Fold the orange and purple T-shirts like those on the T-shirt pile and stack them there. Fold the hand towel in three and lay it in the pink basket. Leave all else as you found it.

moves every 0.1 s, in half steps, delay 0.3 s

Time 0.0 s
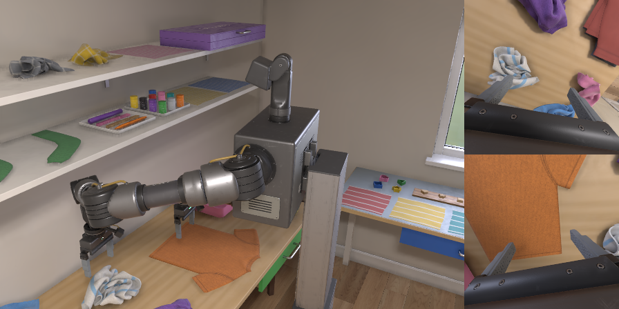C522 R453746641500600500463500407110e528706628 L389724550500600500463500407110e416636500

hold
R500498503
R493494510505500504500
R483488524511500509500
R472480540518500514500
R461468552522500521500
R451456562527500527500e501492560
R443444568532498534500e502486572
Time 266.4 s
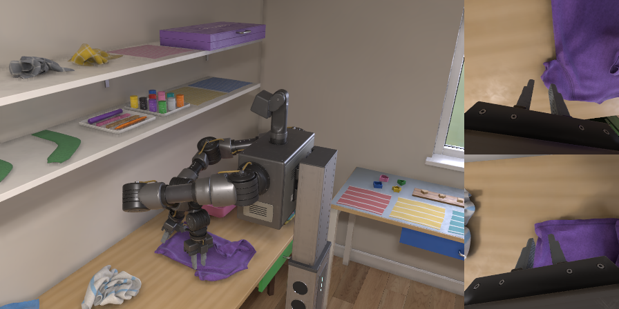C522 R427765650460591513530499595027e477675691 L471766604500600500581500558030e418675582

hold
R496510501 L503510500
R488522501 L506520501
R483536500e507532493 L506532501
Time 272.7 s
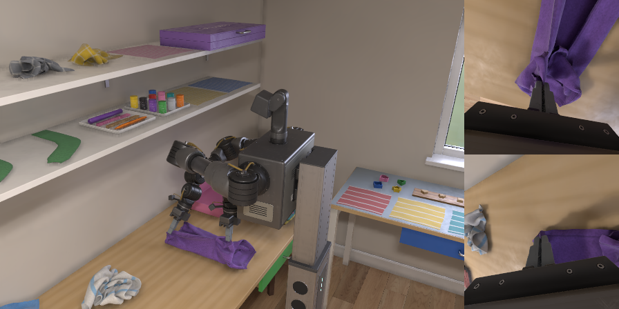C522 R431771674454583469528546584003e501691741 L501760644495599490544511589003e454661646

R503518505488500501500 L501532509500490503500e507536500
R502510503494500502500 L501518504
R503504500
L500500500500498500500
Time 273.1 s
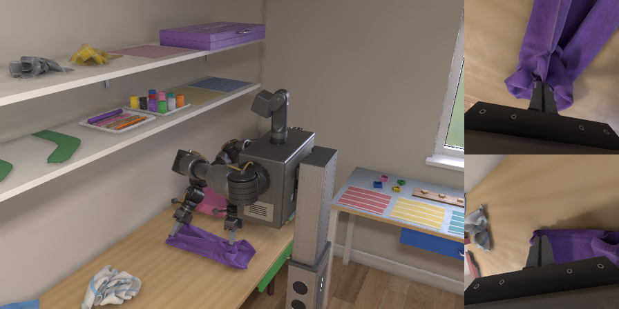C522 R433777676453579461527555579003e506696744 L503768648494599488534513593003e456672647

hold
hold
hold
R498498501 L500508500
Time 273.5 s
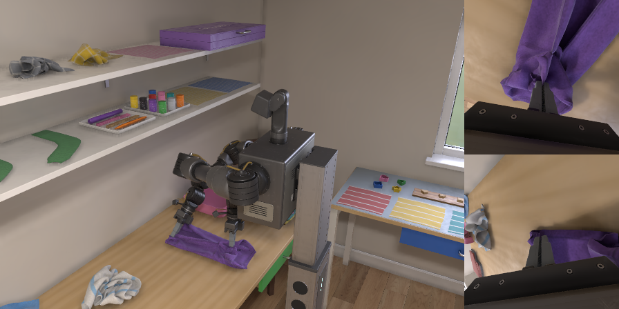C522 R433777676453578459527557578003e507696745 L503770649494599488533513594003e456673646

L500518500503500498500
R498502501 L497522500
R500506503499500498514 L494518499506500498515
R501504504500500497509 L497510500506500498511
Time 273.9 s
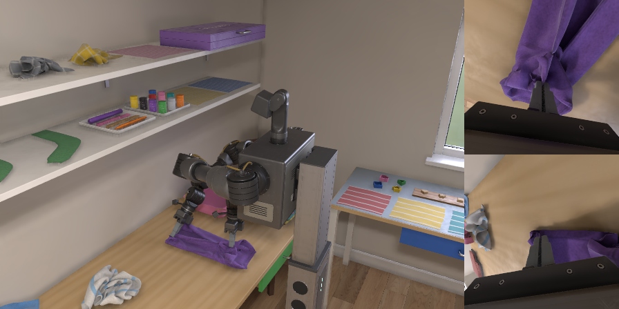C522 R433777677453578459527557578003e507696745 L503772649494599489533513594003e456674646

R502500503503500498500 L501504502
R500496500506502498500 L501502502503500498500
R500498500508502497500 L501502502505500497500
R500500500509502496500 L500500500505500497500
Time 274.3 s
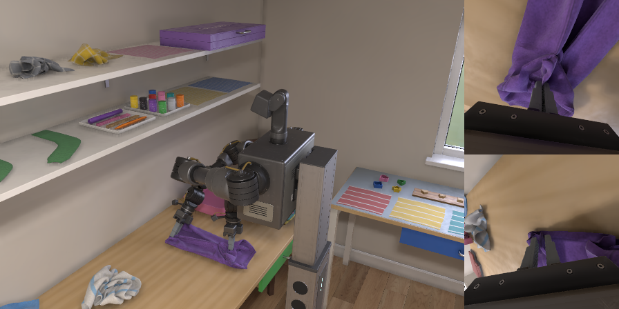C522 R433778677454579460527556579012e506696745 L502774649495600492533509594003e454676644

R502502503511504492500 L501500502505500497500
R508500511513504491500 L504500509506500498500
R509498520516504491500 L507498517508500497500e493514490
R512500521517504490500 L508496521511500495500e484520482
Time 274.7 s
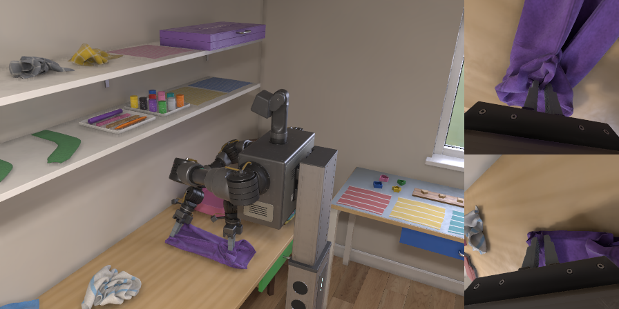C522 R433778677456583466531550581012e504694743 L503774649498600495533506594014e452677643

R512500521517506490500 L506496523511500492500e480522475
R512498521517506490500 L505494524514500492500
R515492521517506490500 L506490523513500494500
R521478522517504490500 L508476519511500495500
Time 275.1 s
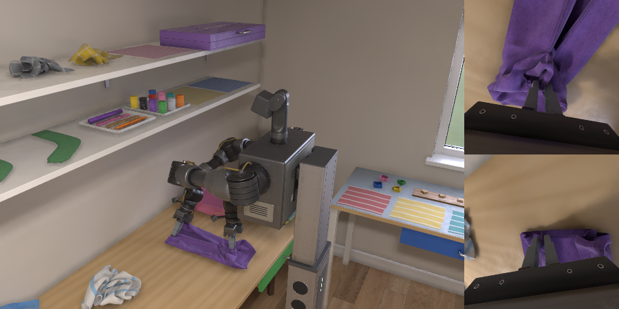C522 R435778682460589477536538585012e500690741 L504774653501600501533498594014e449680639

R523462523516504491500 L505460514509500496500
R529440524516506491500 L498444501507500495500
R531428522516506491500e480434499 L496438491
R520448515513504494500 L496456491500500500500
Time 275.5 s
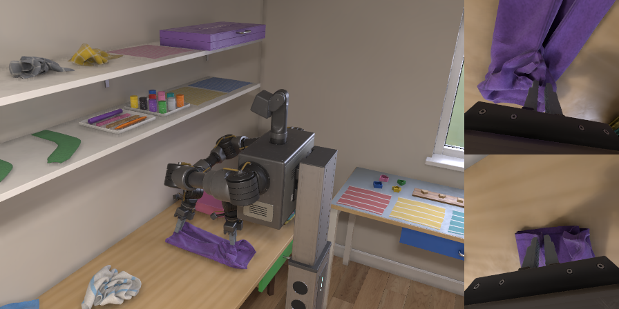C522 R439773686465593489541526587012e497685740 L505769657505599510533489594014e447678637

R509480506 L499482496
hold
hold
hold
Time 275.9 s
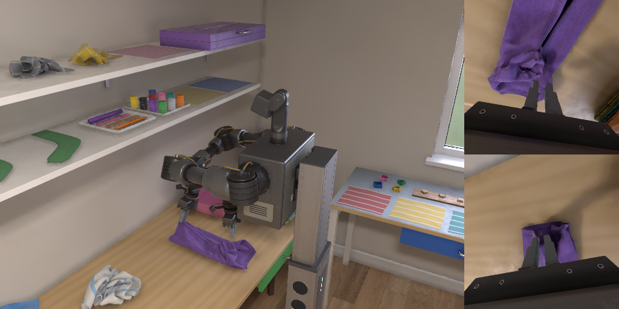C522 R443764689469595498545517588012e494676740 L505760656506599511533488594014e445671637

hold
hold
R500498500500500500494
R500498500500500500494
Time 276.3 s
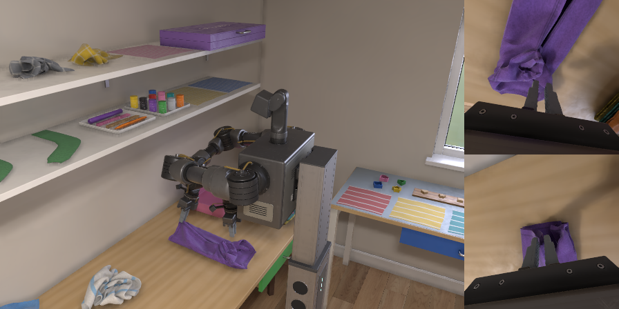C522 R443764689469595498545517588012e494676740 L504760656506599510533488594014e445671637

R500500500500500500494
hold
hold
hold
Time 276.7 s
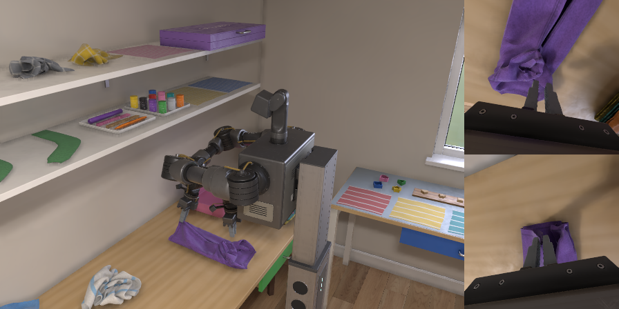C522 R443764689469595498545517588003e494676740 L504761656506599510533488594014e445671637

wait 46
R494494487 L493498490498500501503
R485488476 L486494480497500502496
R476484466 L481492470495500503500
R468482459 L476490463492500503500
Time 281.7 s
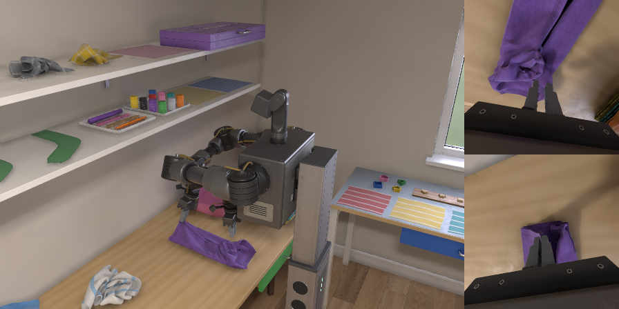C522 R443763689469595498545517588003e494676739 L504760655506599510533489594017e445670637

R467484457503500498500 L475494459491500504500
R470492458507502495500 L477498460491500504500
R471502459509502496500 L478502462491500504500
R471512456509502496500 L478502462490500507500
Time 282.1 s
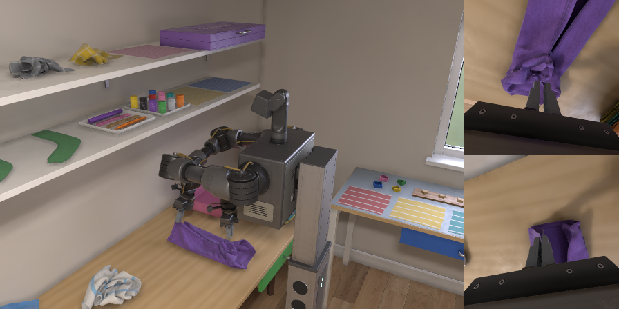C522 R437760681470595498545516588003e488674731 L500759648503600505533494594009e442668635

R471520459509502496500 L478506462490500507503e501480504
R472524461509504496500 L479508463489500505503e506472508
R475528461509504496500 L480510465489500505503e501482504
R478530462509502496500 L481510467491500504495e499496498
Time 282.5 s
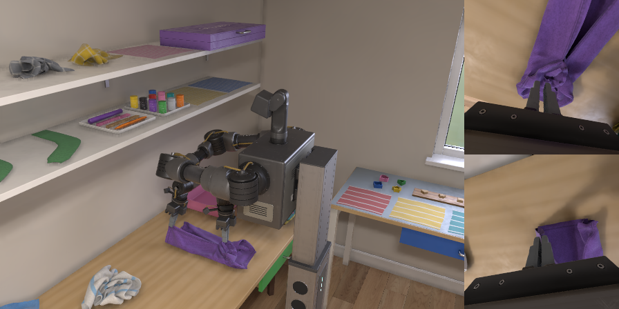C522 R431762672473596505547509588003e482674716 L495759641499600499533501594009e441666634

R480526468508502497500 L482508468493500505500
R487520475506502498500 L485506476493500505500
R494510487 L492504489
hold
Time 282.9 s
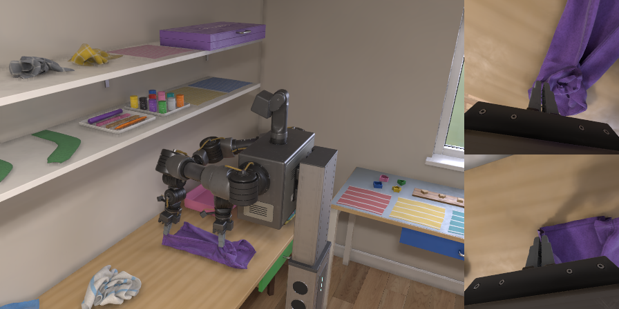C522 R426768665477597511548502587003e479678700 L491761634496600493533508594004e441664634

R501500502500500500500
R500500500
hold
hold
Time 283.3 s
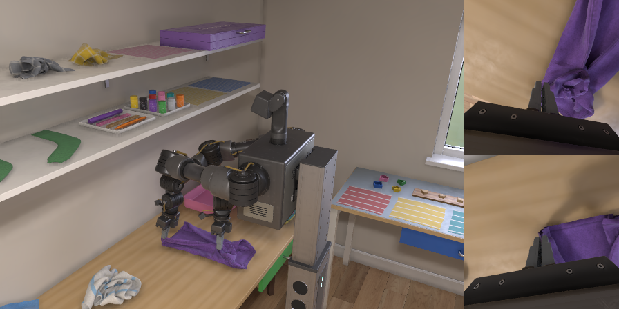C522 R426769664477597512549500587003e478679696 L490762632495599491533510594004e441664634

hold
hold
R501498502498500501500
R504494509489496505500
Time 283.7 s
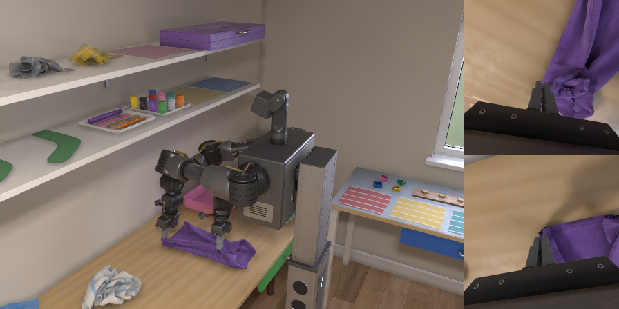C522 R425770663477597512549500587003e478679696 L490762632495599491533510594004e441664634

R507488520479492512500
R512490528472492515500 L500498500
R516498530470492516500
R518510529470492516500
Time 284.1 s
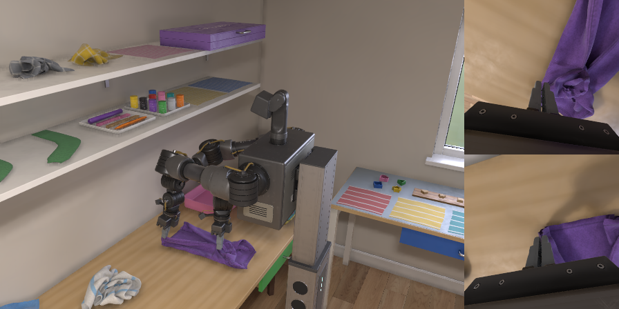C522 R426768666472596503546511588003e480678705 L490762632495599491533510594004e441664634

R518518529470490516500
R517524527475492513500
R517528527484496509500
R513530522
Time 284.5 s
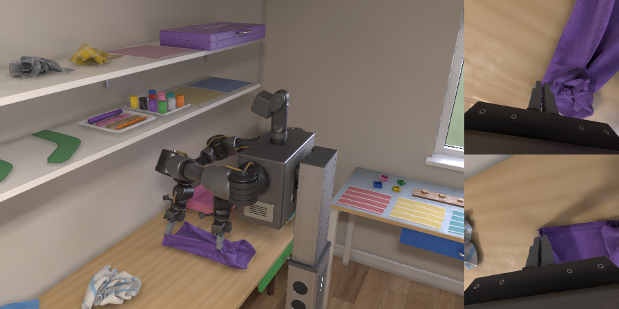C522 R429770671463591484539531587003e489683729 L490762632495599491533510594004e441664634

R511530519503500498527e504506502
R506520513516504491500e480490472
R505510507524508485500
R502504503528510485500
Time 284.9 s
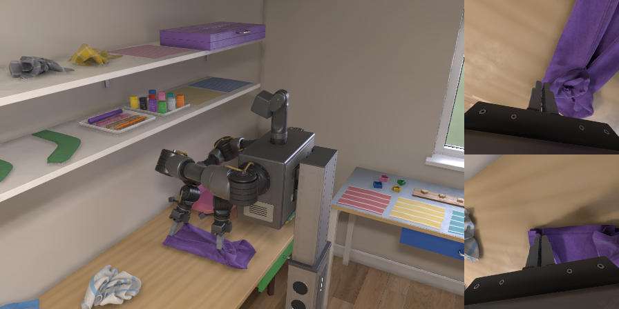C522 R432776676460589478537537585003e495688736 L490762632495599491533510594004e441664634

R501500502530508484500
R501500502527508486500
R500500503522508487500
R502500503519506489500
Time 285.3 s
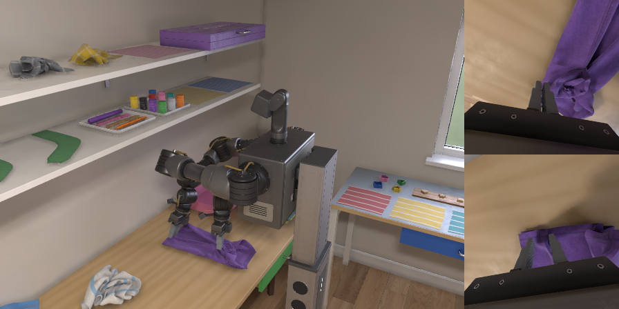C522 R433777677470596499545515588030e488685724 L490762632495599491533510594004e441664634

R502498503516504491500
R507498510
R512500516
R515500524
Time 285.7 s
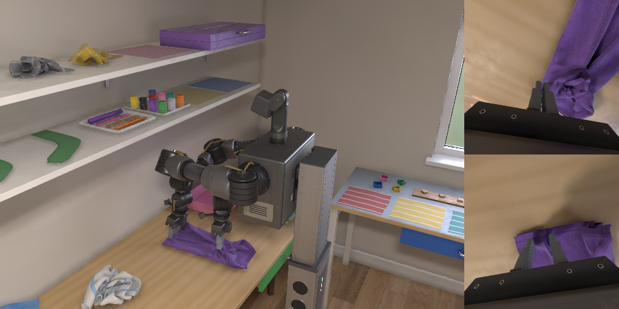C522 R433777678477597511548502587030e483683713 L490762632495599491533510594004e441664634

R515498524 L501500502
R513496525
R513494522
R511484522
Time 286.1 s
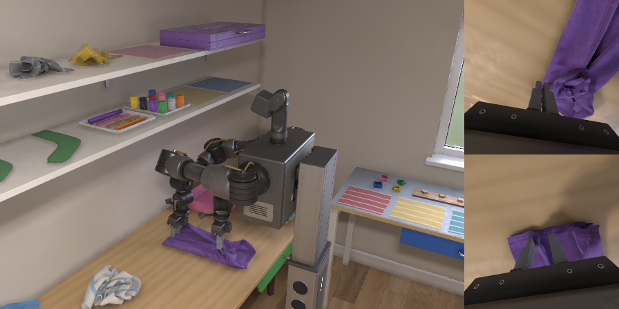C522 R436777682477597512549500587030e484683717 L490762632495599491533510594004e441664634

R511468519
R514450520
R519442516
R513458511
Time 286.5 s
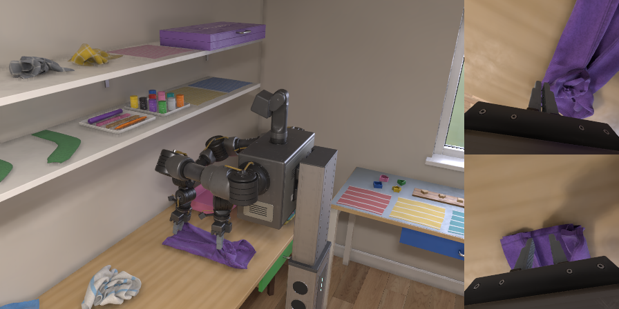C522 R438773686477597512549500587030e486680722 L490762632495599491533510594004e441664634

hold
R500498500
hold
hold
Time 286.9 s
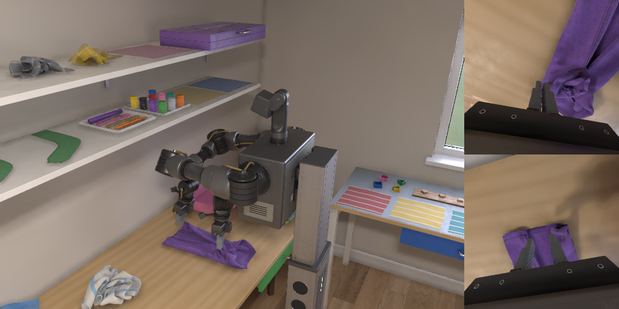C522 R441765688477597512549501587030e486675727 L490762632495599491533510594004e441664634

R516494501497508500503e500484507 L502500496502494499500
R535488504493516497497e504472519 L503498493503486498504
R555482508488526496500e512468534 L500496490506478498500
R567478509485532496492e517466542 L500496490508474497503
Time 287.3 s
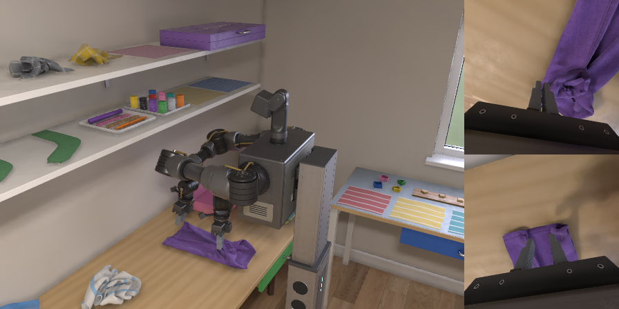C522 R441765688478597512550501586030e486674727 L490762632495599491532510594004e440664634

R574474511483534497500e526474550 L501496487508472497500
R574474511482534496500e533484557 L501498487508470497500
R572478508482536496500e532484551 L501498487508470497500
R570484502484536494497e523476535 L502498489508470497503
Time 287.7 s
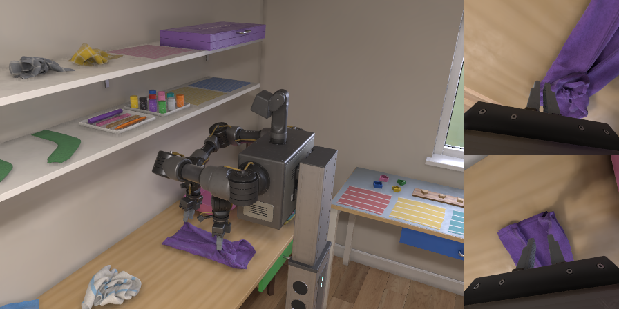C522 R454761690481598507567508574025e490668735 L490761630498600495515505599008e437665630

R569490493485536493507e517486524 L504498488507470495500
R570492487487536492500e517500524 L504500485504468492500
R570498485487536492500e517510520 L503502483501468492500
R569502483487536492497e514510517 L502502486501468492503
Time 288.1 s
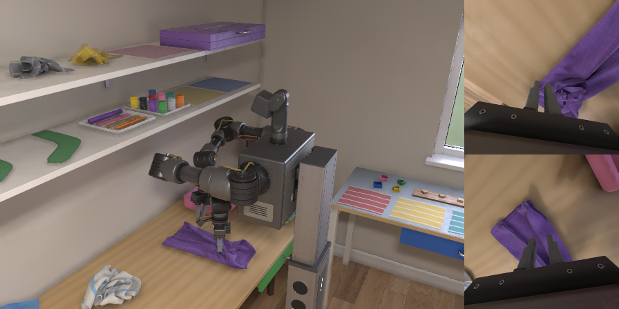C522 R468757691485599500583513554022e495664744 L490761627501600501494500600011e434666626

R570506482487536492507 L504502488501468492500
R569504480488536494500 L504502488501468492500
R570502482488536494500 L504502485503468493500
R570502482487536492497 L502504486504468492500
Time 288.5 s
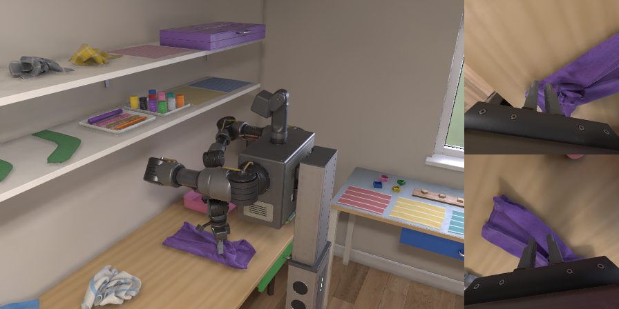C522 R485757687490599493596512526019e498666747 L491761624507600503468499595014e430668620

R569504480487536492500 L504504488503468490500
R568508479487536492507 L505504487501466492505
R561514476487534492500 L508510487501466492500
R559522473487534489500 L509516489502466489500
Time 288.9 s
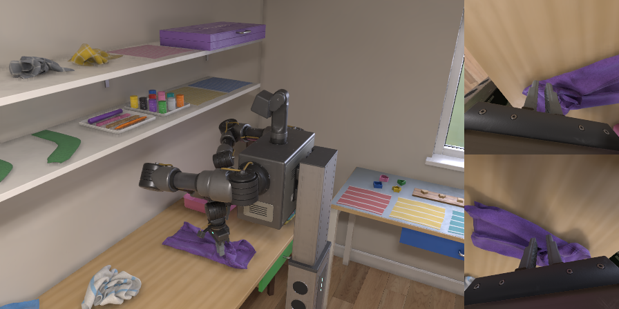C522 R497758683491599488600509503016e501671750 L492762622512599507450500586014e426671612

R560532470487536489500 L510522490501466487497
R559536465487534489500 L510524490502466489500
R560540467487534489500e519560496 L515526490502464489500
R560538470489534488500e523562498 L514526492502466489500
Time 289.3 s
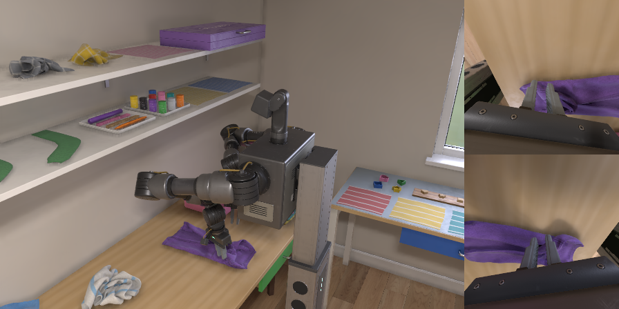C522 R510762678494598481597502477016e503680750 L493765619517598511430504572018e424677602

R550530474490528490500e526556499 L513524494500470490500
R535520477493522493500e522544499 L510518493500478493500
R520510486495512496500e513522501 L507510495501488494500
R508504494
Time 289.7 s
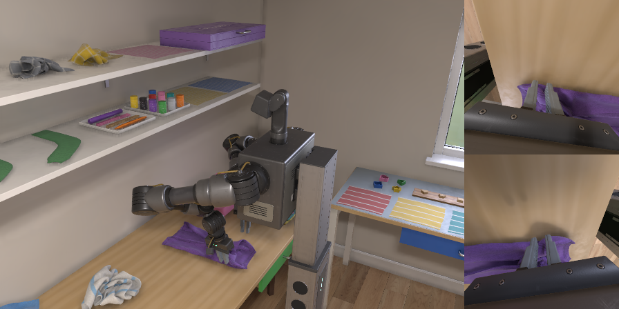C522 R521770672496597474589492456016e508692749 L496770618521596516416509553016e423686591

L500500500500500500500
hold
hold
hold
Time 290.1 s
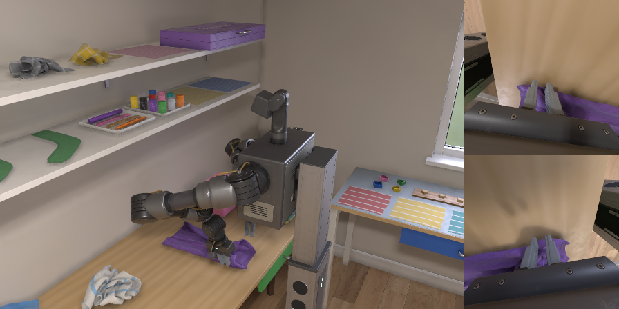C522 R524771670496596472587489451016e509695748 L497771617522596518413511549016e423688588

R495500493 L502502506
R494502487 L506504513
R491504480 L510506517
R490506475 L514506520
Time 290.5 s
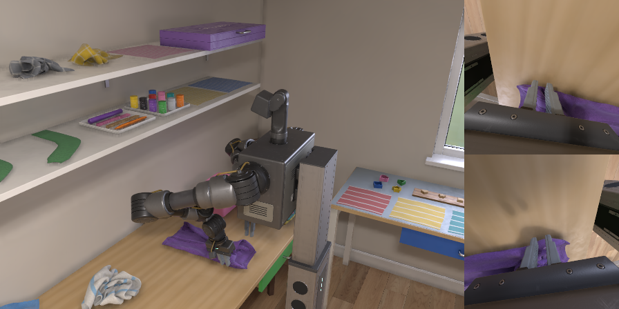C522 R523771669496596472587490451016e509695748 L497772617522596517413511549016e423688589

R487508475 L515506521
R487510475 L518510522
R489514478 L516514523
R491518480 L513516522
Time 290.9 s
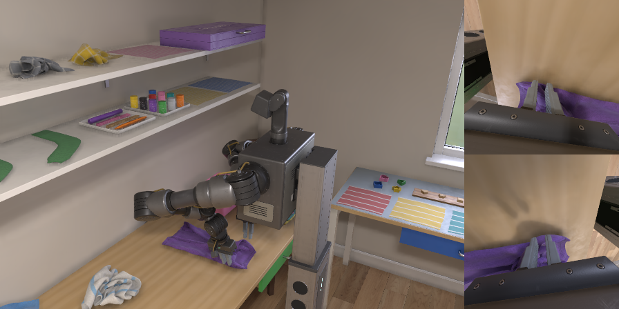C522 R521772665496596472587490451016e505697743 L500773621522596517413511549016e425690595

R492520481 L509516520
R492520481 L509518516
R494518485 L506518513
R497516490 L506514508
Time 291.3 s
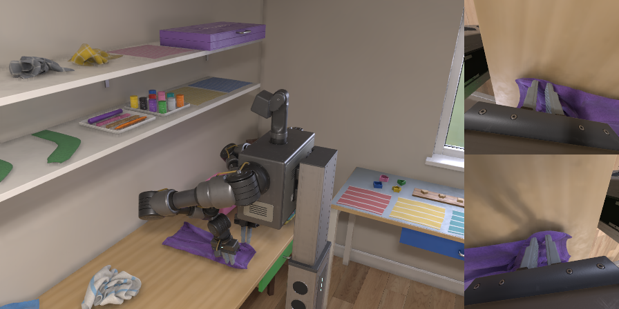C522 R519776661496596472587489451016e504700739 L502776626522596517413511549016e428693599

L503508505
hold
R500500500 L500500500
hold
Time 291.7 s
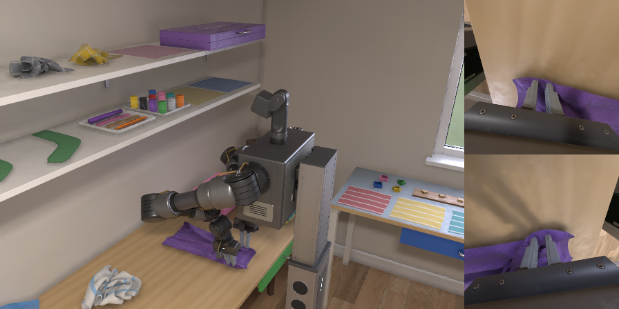C522 R518779658496596472587489451016e504703737 L503779628522596517413511549016e429696600

hold
hold
hold
R500502500 L500502500
L500504500
